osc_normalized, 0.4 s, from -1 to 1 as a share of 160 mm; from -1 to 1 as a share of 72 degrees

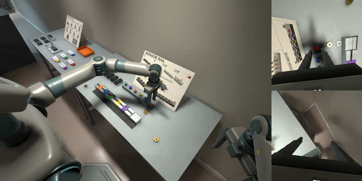R 525 -499 244, 0 0 -100, -65 -76 0, 128. L 690 -9 66, 0 0 -100, -100 0 0, 40. Base. Camera 174 -387 814, 48 51 -71, 71 -70 -1

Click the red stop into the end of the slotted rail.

[0.000, 0.000, 0.000, 0.000, 0.000, 0.000, -1.00, 0.005, -0.002, -0.117, 0.000, 0.000, 0.000, 0.37, 0.000, 0.000, 0.000]
